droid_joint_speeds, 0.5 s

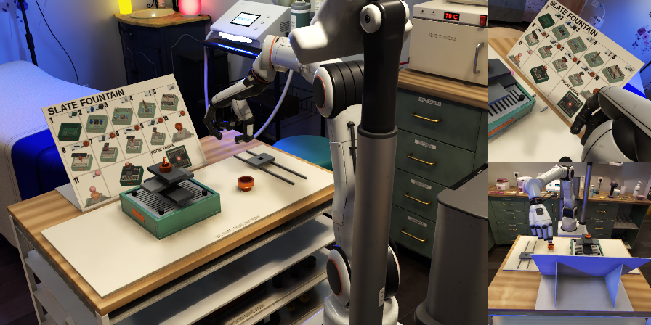R joints 27 12 87 14 70 -72, 642 -158 131, -3 11 -99, 96 27 0, 25, tips 23 35 155, 23 99 157, 9 62 105, -14 57 94, -30 55 85. Torso joints 350. Base. Camera -447 727 740, 68 -59 -43, -67 -74 -5

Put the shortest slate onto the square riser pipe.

[0.19, 0.20, -0.05, -0.02, -0.41, 0.27, 0.82, 0.000, 0.000, 0.000, 0.000, 0.000, 0.000, 0.000, 0.000, 0.000, 0.000, 0.000, 0.000, 0.000, 0.000, 0.000, 0.000, 0.000, 0.000, 0.000]
